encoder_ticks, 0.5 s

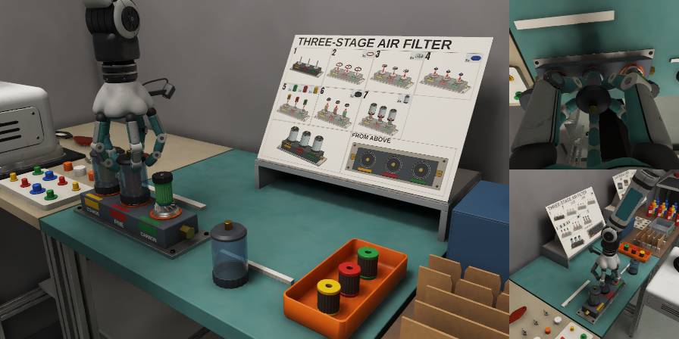R joints -13 18 141 0 22 162, 381 76 133, 0 0 -100, -86 -51 0, 48, tips 0 -34 146, 30 -10 146, 18 25 146, -19 25 146, -32 -11 146. Torso joints 805. Base. Camera -79 -615 391, 72 61 -33, 64 -77 -3
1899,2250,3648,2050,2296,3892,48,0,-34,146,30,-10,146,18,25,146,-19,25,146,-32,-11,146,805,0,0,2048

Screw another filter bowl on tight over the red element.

1895,2253,3644,2045,2299,3744,54,0,-37,146,33,-11,146,20,27,146,-21,28,146,-35,-12,146,804,0,0,2048
